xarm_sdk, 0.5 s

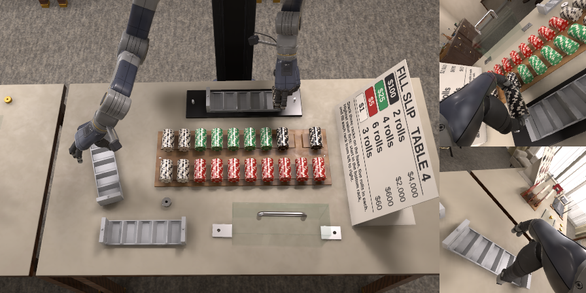R 512 -424 112, 0 0 -100, 29 -96 0, 92, tips 15 -7 125, 24 100 126, 6 100 125, -10 40 66, -21 39 60. L 303 143 108, 0 0 -100, -100 -1 0, 60, tips 15 -11 124, 23 -86 125, 7 -86 125, -10 -43 56, -22 -42 51. Base. Camera 1061 -5 1303, -43 -3 -90, -1 100 -3
right.set_servo_cartesian([512.0, -424.4, 112.3, 179.9, -0.1, 16.9])
right.set_gripper_position(816)
right.move_thumb(14.7, -6.8, 124.6)
right.move_index(23.7, 100.3, 125.6)
right.move_middle(6.4, 100.3, 125.4)
right.move_ring(-9.7, 40.3, 66.2)
right.move_little(-21.2, 39.0, 59.5)
left.set_servo_cartesian([303.5, 143.2, 107.8, -179.9, 0.0, -89.4])
left.set_gripper_position(535)
left.move_thumb(15.2, -10.9, 124.2)
left.move_index(23.5, -86.3, 125.3)
left.move_middle(6.7, -86.4, 125.1)
left.move_ring(-10.0, -42.6, 56.0)
left.move_little(-21.7, -41.8, 51.3)
base.move(0.0, 0.0, 0.0)

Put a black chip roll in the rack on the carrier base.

right.set_servo_cartesian([512.1, -424.5, 112.2, 179.9, -0.1, 16.9])
right.move_thumb(14.9, -7.0, 124.9)
right.move_index(23.7, 100.5, 125.5)
right.move_ring(-9.7, 40.3, 66.5)
right.move_little(-21.2, 38.9, 59.8)
left.set_servo_cartesian([271.2, 124.1, 67.7, -180.1, 0.0, -89.4])
left.set_gripper_position(406)
left.move_thumb(17.0, -34.6, 120.4)
left.move_index(22.5, -74.0, 124.5)
left.move_middle(6.5, -73.9, 123.2)
left.move_ring(-10.1, -42.4, 56.1)
left.move_little(-21.4, -41.8, 51.3)
base.move(-0.2, 0.0, 0.0)
